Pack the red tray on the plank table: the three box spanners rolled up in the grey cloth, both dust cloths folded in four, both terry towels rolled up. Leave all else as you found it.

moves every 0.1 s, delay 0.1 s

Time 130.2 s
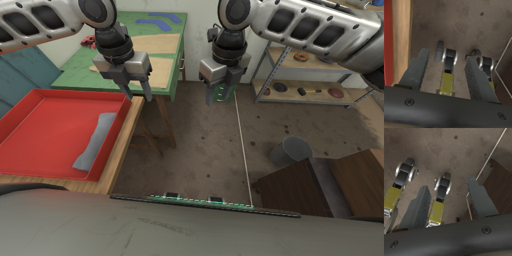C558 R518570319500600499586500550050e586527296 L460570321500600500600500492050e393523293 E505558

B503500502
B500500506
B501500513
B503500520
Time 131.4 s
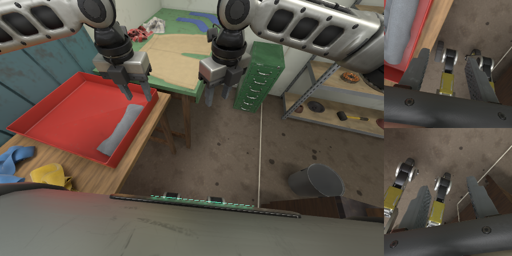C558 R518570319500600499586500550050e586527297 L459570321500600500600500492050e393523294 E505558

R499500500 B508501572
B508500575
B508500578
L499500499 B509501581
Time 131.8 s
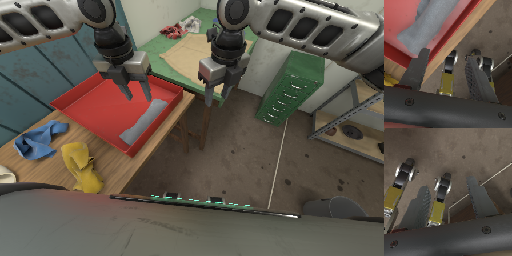C558 R518570319500600499586500550050e588527294 L460570321500600500600500492050e395523297 E505558

B509501583
B510501585
B510501586
B510501586
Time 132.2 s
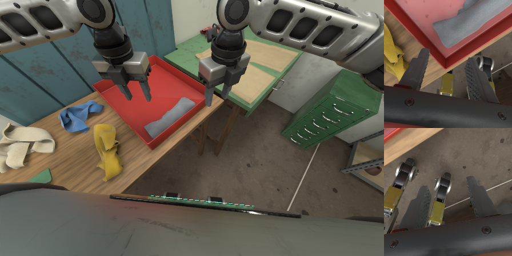C558 R518570319500600499586500550050e588527294 L459570321500600500600500492050e395524297 E505558

B509500586
B509500586
B509501584
B509501582
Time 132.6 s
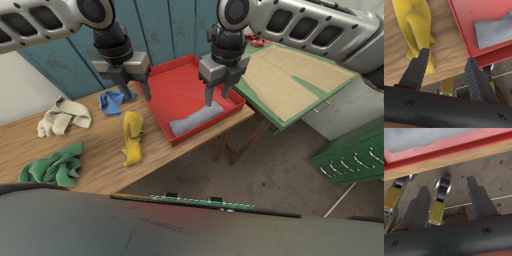C558 R518570319500600499586500550050e588527294 L459570321500600500600500492050e395524297 E505558

B509501579
B508501577
B508501573
L500500500 B508500569
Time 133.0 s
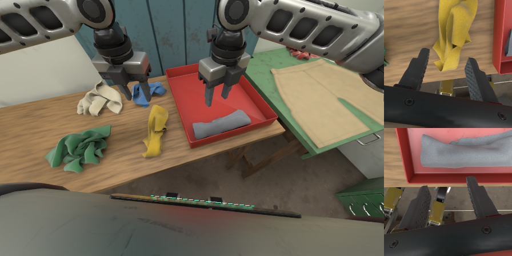C558 R518570319500600499586500550050e586527297 L459570321500600500600500492050e393523294 E505558

B507500564
B506500559
B506500554
B506500549
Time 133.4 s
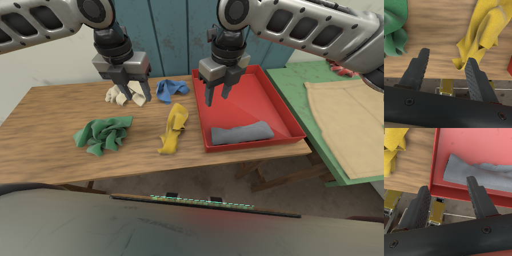C558 R518570319500600499586500550050e586527297 L459570321500600500600500492050e393523294 E505558

L501500501 B505500543
R501500500 B504500536
B503500529
B502501523
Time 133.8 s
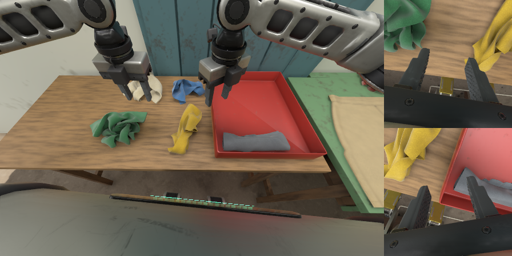C558 R518570319500600499586500550050e587527296 L460570322500600500600500492050e394523295 E505558

L501500500 B502500516
B501500509
R501500500
hold
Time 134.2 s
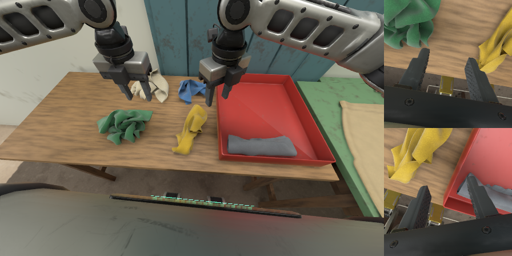C558 R518570319500600499586500550050e586527297 L460570321500600500600500492050e393523294 E505558

hold
hold
R505500500502495504500 L502505496502506497503
R510500499505490507500 L503510493505513494496
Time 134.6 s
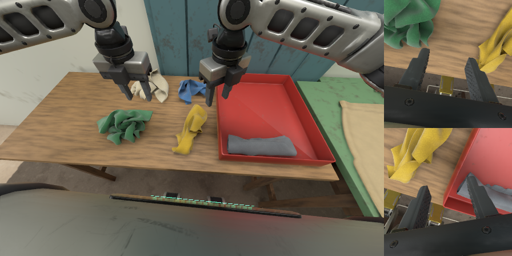C558 R518570319500600499586500550050e586527297 L460570321500600500600500492050e393523294 E505558

R513500498506489508500 L504512491506516493500
R512499498505489509500 L505511491506516493491
R512499499505488509500 L505511491505515493500
R513500499505488509500 L504511491505515493500
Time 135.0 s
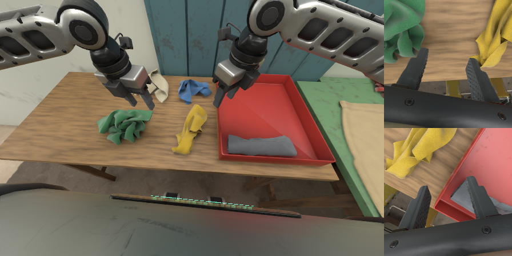C558 R524570318486599506576506565050e596530291 L462575318512599508594491468053e388527289 E505558

R512500498505489508500 L505512491506516492500
R512500498505489508500 L505512491506516492496
R512499498505489509500 L505511490505515493500
R512499498505488509500 L505511490505515493500
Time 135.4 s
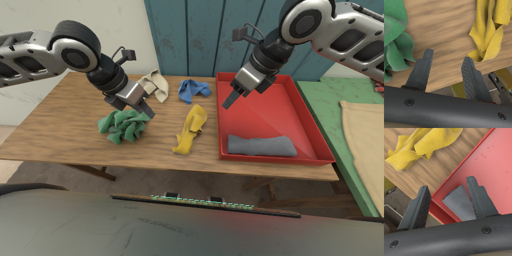C558 R529570318473596511563509577050e606533283 L464580314525596511583485446040e383530283 E505558

R512499498506488509500 L506511491506515493500
R512499498506489509500 L506512491506515493496
R512499497505489508500 L506512491505516493500
R512499497505488508500 L506511490505516493500
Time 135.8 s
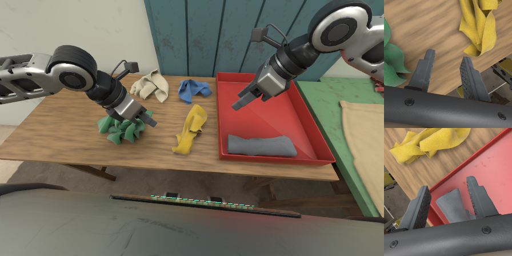C558 R534570317458590513547510588050e615535272 L466585310537592512567483428036e379532276 E505558

R512499498505488509500 L506511491506515492500
R513499498505489509500 L506511491506515492495
R513499497505489509500 L506511491505515493500
R512499497506488509500 L506511491505515493500
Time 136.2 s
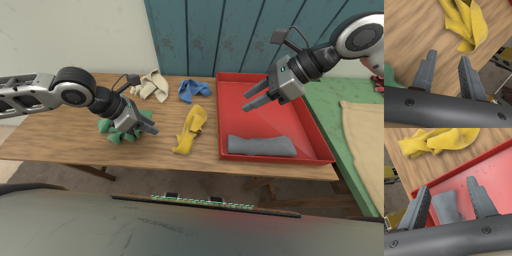C558 R539569316445583511531508595050e621537262 L469590306550586510547483413031e377533271 E505558

R512499497506488508500 L507512491506516493500
R513498497505489508500 L507512491506516493496
R513498497504489508500 L507511490505515493500
R513499497504491507500 L507511491505515493500
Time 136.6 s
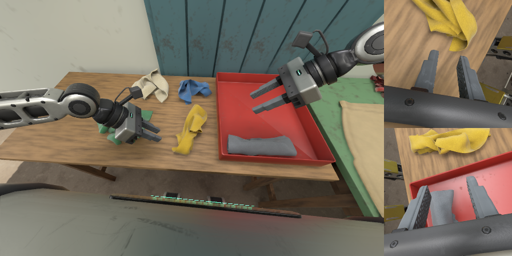C558 R545568314433574507514503599050e624537254 L472595302560580504524487404027e376535268 E505558

R513500497503494504500 L508511492506516493500
R513500497 L509511491506516492496
R509500498 L509511491506516492500e504505506
L509511492506515493500
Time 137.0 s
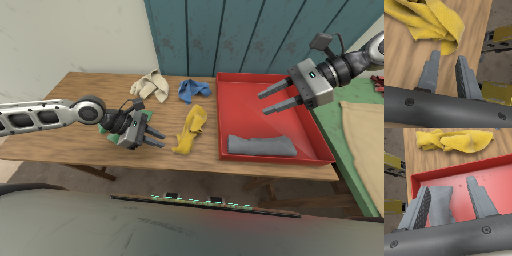C558 R550568313429571505506499600050e626537249 L475600298568573495500493400023e377538268 E505558

L509511494505512495500
L509512494503509496500
L509511495
L510510496500502499500
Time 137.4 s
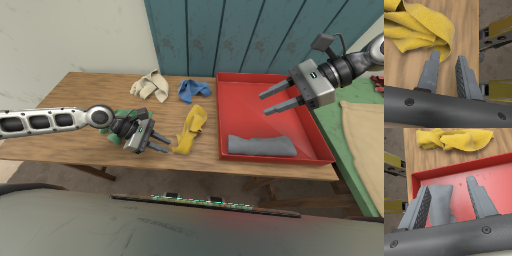C558 R550568313429571505506500600050e626537249 L479604296572569489485500401023e379541272 E505558

L506506498
L502502500
hold
L500500500
L501501500500500500497
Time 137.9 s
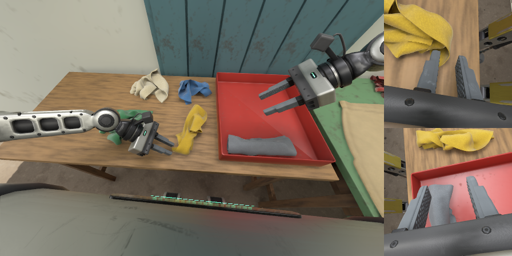C558 R550568313429571505506500600050e626537249 L481607295572568487483500401023e380543274 E505558

L506506499501500501507
L511511498
L511511498
L508508498
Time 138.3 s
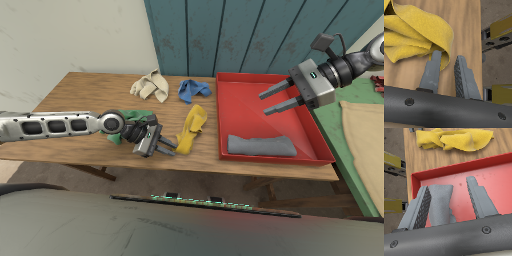C558 R550568313429571505506500600050e626537249 L484610294572569488483500401020e382545276 E505558

L506505499
L505505499500499500503
L503503500
L501501500500500500495
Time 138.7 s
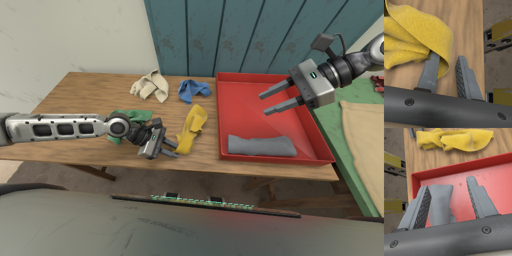C558 R550568313429571505506500600050e626537249 L487612293572569488484500401023e384548277 E505558

hold
L500500500500500500494
hold
hold
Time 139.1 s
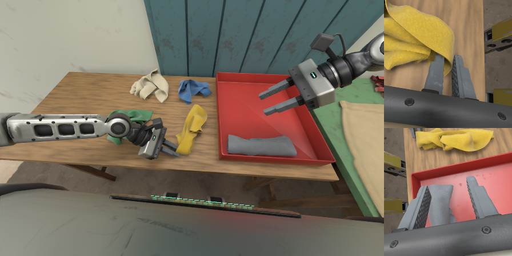C558 R550568313429571505506500600050e626537249 L487612294572569488483500401012e384548278 E505558

L500500500500500500494
L500500500500500500494
L500500500500500500495
hold
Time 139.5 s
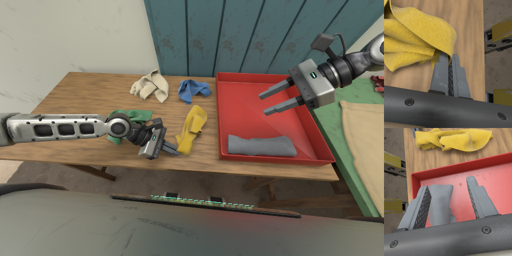C558 R550568313429571505506500600050e626537249 L487612294572569488483500401003e384548278 E505558

hold
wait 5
L500486501500500499500
L501472502499500498500
L501466504
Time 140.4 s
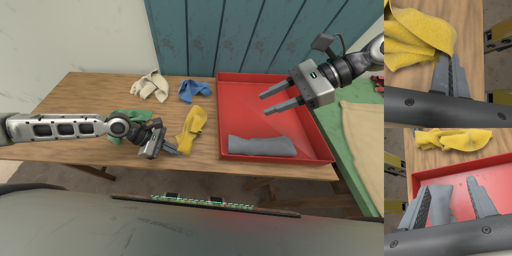C558 R550568313429571505506500600050e626537249 L487610294572568488484500401002e384547277 E505558

L501467506499499499500
L502467508500499498500
L502468509500499498500
L502469511
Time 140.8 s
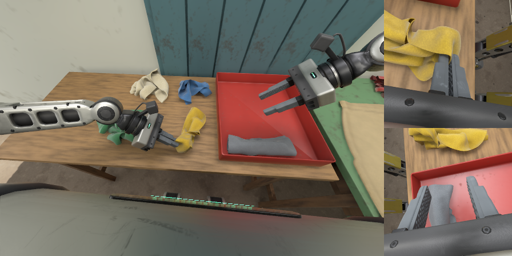C558 R550568313429571505506500600050e626537249 L487596296574567489485500401002e382542277 E505558

L502469512500499499500e500487505
L503469513500499498500
L503469514
L503469514499499498500
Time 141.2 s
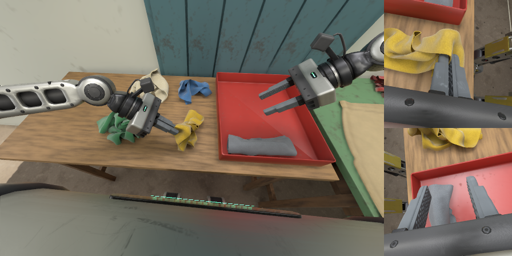C558 R550568313429571505506500600050e626537249 L488583301575565490486500401002e381537278 E505558

L503469514
L502470514500499498500
L502470514
L502469514500499499500
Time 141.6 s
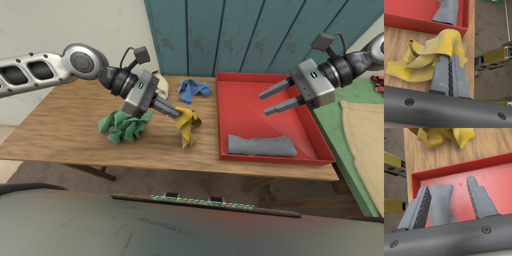C558 R550568313429571505506500600050e626537249 L489569307577564490487500401002e382534281 E505558

L503469514500498499500
L502469513500498498500
L502469513500499498500e504489507
L502469512e506488509
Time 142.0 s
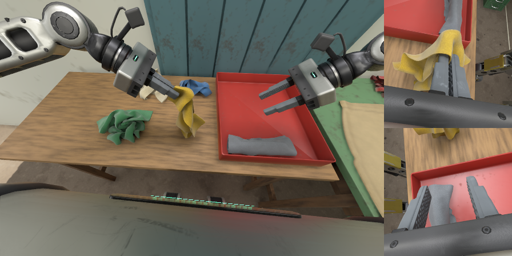C558 R550568313429571505506500600050e626537249 L490556313578562492489500401002e384531284 E505558

L502469511500499499500e504489507
L501468510500499498500
L501468510500499498500
L501467509499499498500
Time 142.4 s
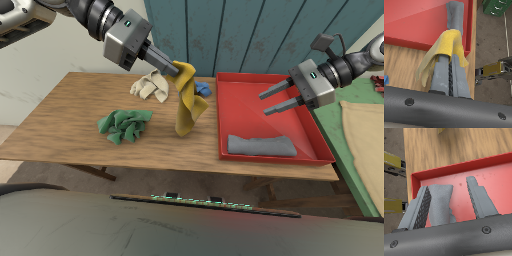C558 R550568313429571505506500600050e626537249 L491543318579561493490500400002e386526287 E505558

L501467507
L500467506500499499500
L500467504500498498500
L500467503e504485503
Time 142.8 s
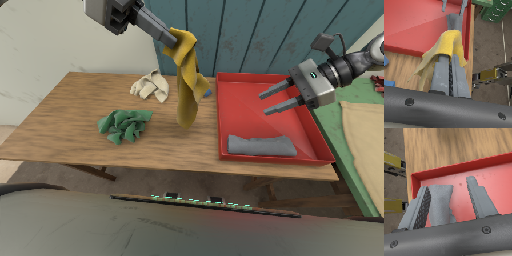C558 R550568313429571505506500600050e626537249 L491529321580559493491500400002e389522290 E505558

L500469502500499499500
L500480501
hold
L500500500500500499500
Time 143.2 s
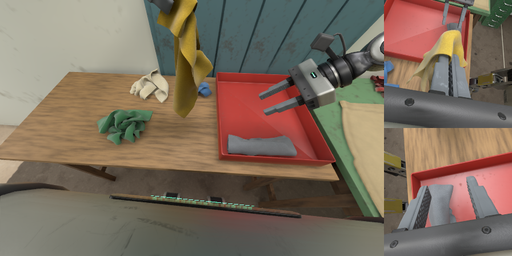C558 R550568313429571505506500600050e626537249 L491517322581558494493500400002e391517291 E505558

hold
hold
hold
hold
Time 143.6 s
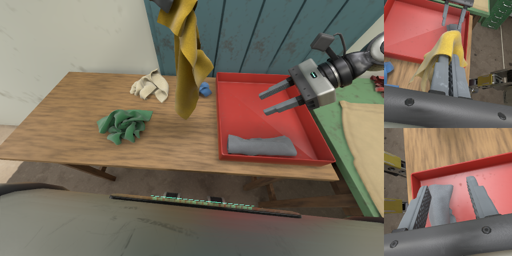C558 R550568313429571505506500600050e626537249 L491517322582557494493500400002e391517291 E505558

hold
hold
hold
hold
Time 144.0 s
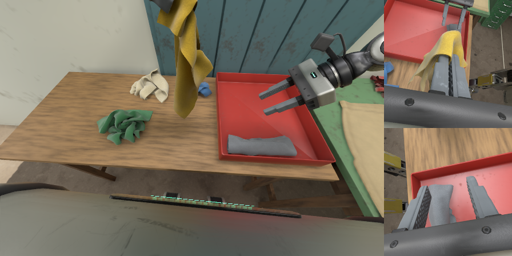C558 R550568313429571505506500600050e626537249 L491517322582557494493500400002e391517291 E505558

hold
hold
hold
hold
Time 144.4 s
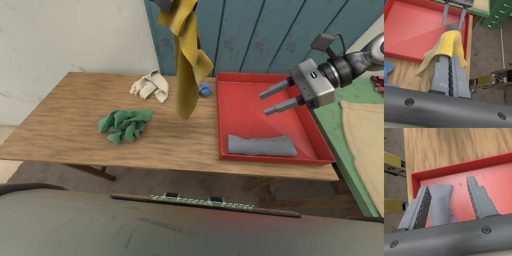C558 R550568313429571505506500600050e626537249 L491517322582557494493500400002e391517291 E505558

hold
hold
hold
hold
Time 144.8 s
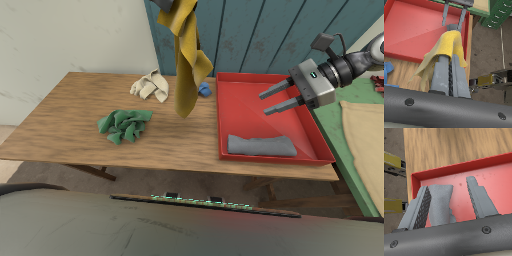C558 R550568313429571505506500600050e626537249 L491517322582557494493500400002e391517291 E505558

R498484501
R495469503500500501500
R492462504e497492513
R489464506500500502500e497492514
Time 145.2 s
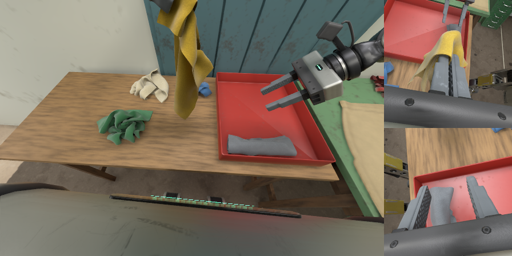C558 R549562313429570505506500600050e626536250 L491517322582557494493500400002e391517291 E505558

R487465507
R485466507
R482466508500501501500
R480468509500501502500
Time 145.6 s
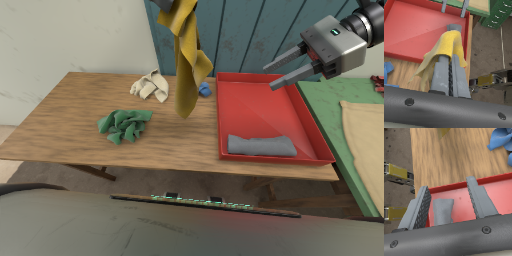C558 R544546316428569505506500600050e623533258 L491517322582557494493500400002e391517291 E505558

R477471510500500502500
R474476510500500502500
R470486509
R470496507
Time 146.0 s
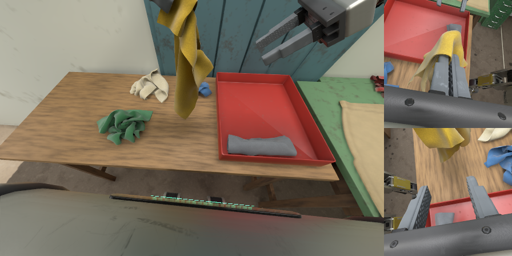C558 R535534320426567505507500600050e618530269 L491517322582557494493500400002e391517291 E505558

R480501504
hold
R500500500
hold
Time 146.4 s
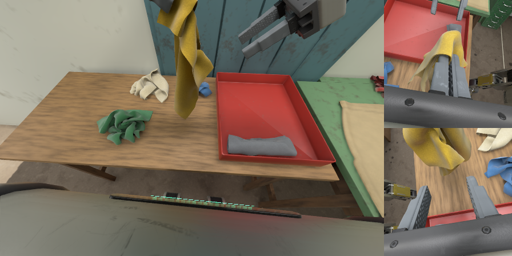C558 R526533322426567505507500600050e613530275 L491517322582557494493500400002e391517291 E505558

R500500500
hold
hold
hold
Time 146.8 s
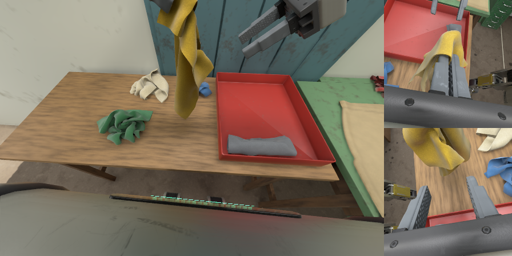C558 R526533322426567505507500600050e613530275 L491517322582557494493500400002e391517291 E505558

hold
hold
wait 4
R501503499 L499500499502506502500
R502506499 L499500498503512503500
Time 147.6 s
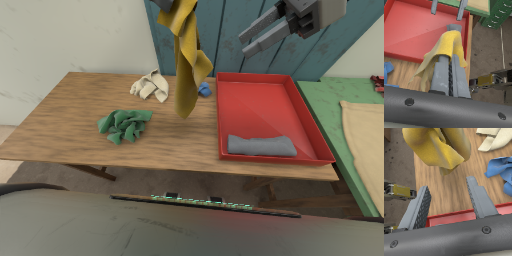C558 R526533322426567505507500600050e613530275 L491517322582557494493500400002e391517291 E505558

R502508499e504501495 L499500498503514504500
R502508499 L498500498503514504500
R501507499 L498500498503515504500
R502507499 L498500498503515503500
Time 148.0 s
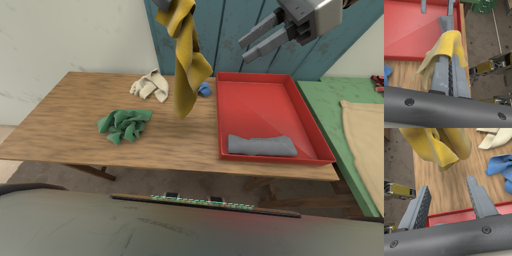C558 R527536322426567505507500600050e615530274 L490516321576562482475503403002e395517296 E505558

R502508499 L498501498503514503500
R502508499 L498501497503514504500e513494509
R502508499 L498500498503515504500
R502507499 L498500498504515504500
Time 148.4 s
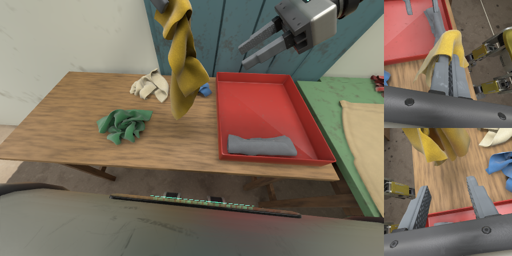C558 R528539321426567505507500600050e616532272 L489517320568567469454506411002e401516300 E505558

R502508499 L498501498504514504500
R502508498 L498501497503514504500
R502508498 L498501498503515504500
R502507499500499501500 L498500498503515503500
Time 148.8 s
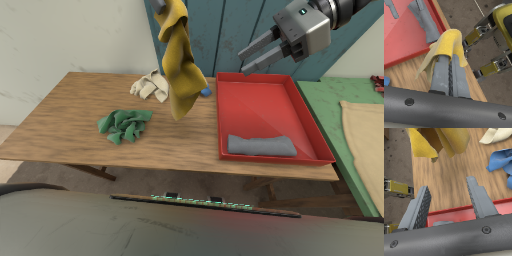C558 R529543321426567505507500600050e617533271 L488517319556572459436507423002e408514304 E505558

R502507499 L498500498503514504500
R502507499500500500500 L498500498503514504500e514492505
R502508499 L498501497504514504500
R502508499 L498501497504515504500
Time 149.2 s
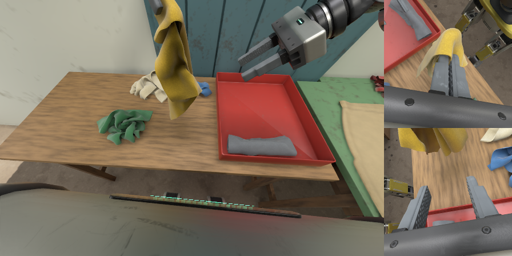C558 R529546320426567505506500600050e617535269 L488517318543577452421506439002e414512307 E505558

R502508499 L498501498503515504500
R502507499 L499500498503515503500e513488502
R502507498 L498500498503514503500e508477497
R502507498 L498500497503514504500e507470493
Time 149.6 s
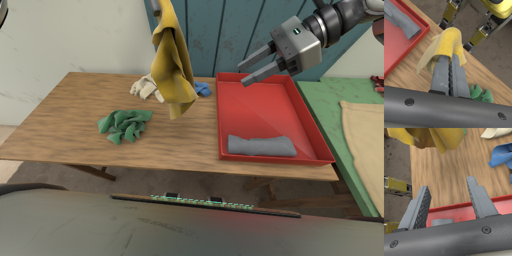C558 R530549320426567505506500600050e618536267 L487518317529581449410504456002e420508309 E505558

R502508499 L498500497504514504500e508469492
R502507500 L498500498503513503500e508471491
R501504500 L499500499502508502500
L499500500501503501500
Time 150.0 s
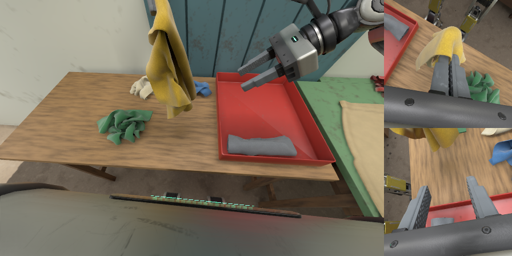C558 R531552319426567505506500600050e619537266 L486518316514584448403501475002e424496305 E505558

hold
hold
hold
hold
